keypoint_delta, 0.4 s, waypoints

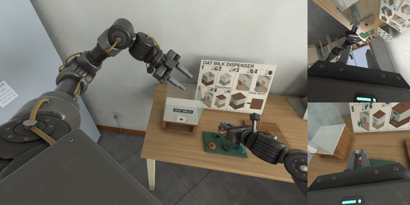R 339 527 373, -16 54 83, 99 5 16, 14. L 124 310 425, 80 55 -23, 53 -48 70, 46. Base. Camera 654, 0 71 71, 100 0 0

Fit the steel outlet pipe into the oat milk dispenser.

R475406451518432533489443524 L600511454486525485490484466
